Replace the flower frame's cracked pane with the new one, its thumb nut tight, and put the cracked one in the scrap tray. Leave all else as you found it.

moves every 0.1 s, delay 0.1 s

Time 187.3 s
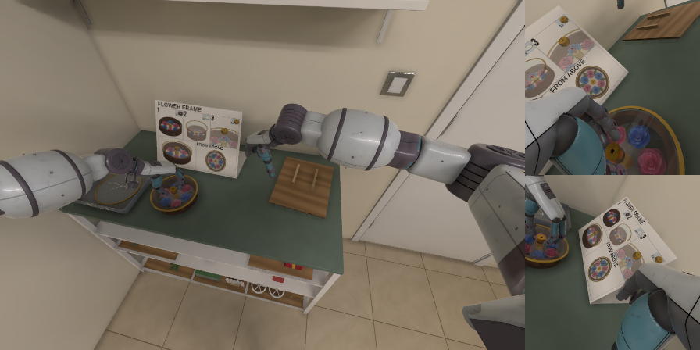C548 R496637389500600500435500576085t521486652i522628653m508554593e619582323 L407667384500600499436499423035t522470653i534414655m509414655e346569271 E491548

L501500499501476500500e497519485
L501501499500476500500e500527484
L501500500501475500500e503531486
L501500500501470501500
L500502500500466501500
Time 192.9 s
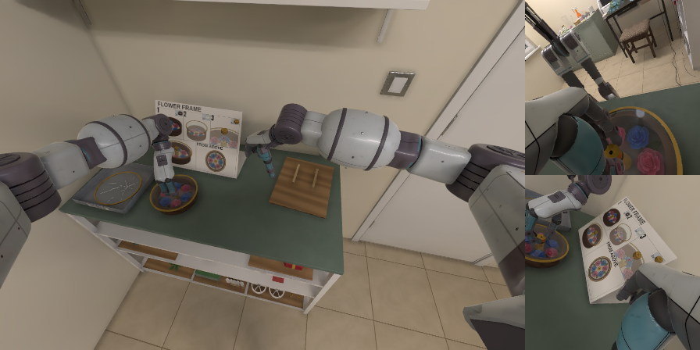C548 R496637389500600500436500576085t521486652i522628653m508554593e619582323 L407667384502600501478499597017t521461653i534425654m508424654e384575310 E491548

L500500499500503502500t498492498i499501499m500504499
Lt499489497i499504499m500506498
Lt499490497i499503499
Lt499488496i500504499
L500500500499500500500t499486496i499504499m500507497
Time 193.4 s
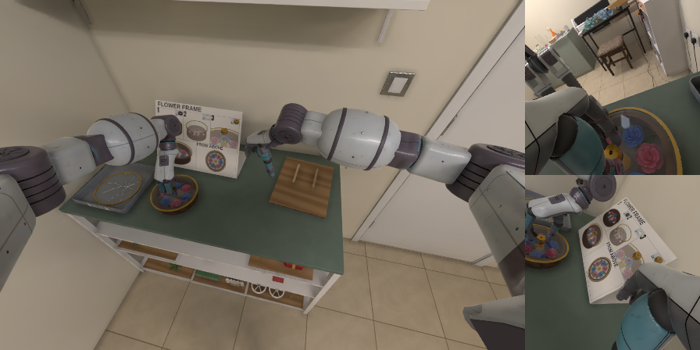C548 R497637389500600500435500576085t521486652i522628653m508554593e619582323 L408667384500600501490499600018t521462653i533425654m508423654e386574311 E491548

Lt500484495i499505498m500508496
Lt500482495i499506498m500509496
Lt499488497i499503499m500506497
Lt499490497m500505498
Lt500496499i500501500m500502499
Lt500501500i500500499m500501500
Li500499500m500499500
hold
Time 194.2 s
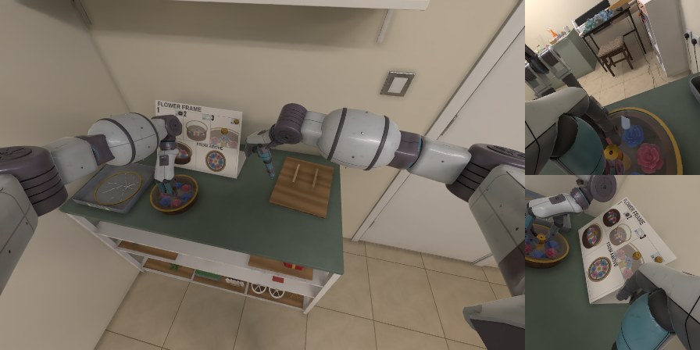C548 R496637389500600500436500576085t521486652i522628653m508554593e619582323 L408667384500600500490500600019t521463653i534424654m508423654e386574312 E491548

Lt500501500i500499500m500499500
Lt500502500i500498500m500498500
Lt500506500i500492500m500493500
Lt500507500m500491500
Lt500507500m501494501
Lt500503500i500497501m501498501
Lt501500500
